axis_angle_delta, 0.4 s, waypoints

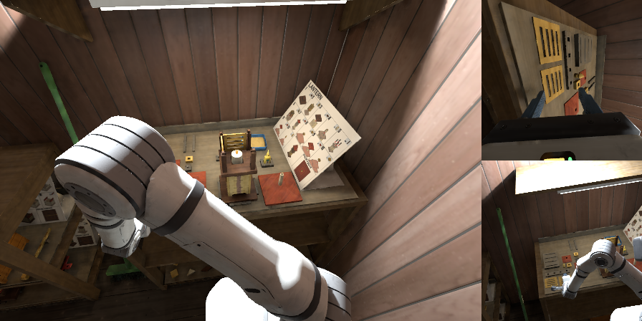R 429 425 73, 81 3 -59, 59 2 81, 66. Head -6 46. Camera 4 142 722, 69 -7 -72, -10 -100 0

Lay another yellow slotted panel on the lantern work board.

position: -0.4 0.0 0.5
head: 0.0 -0.1
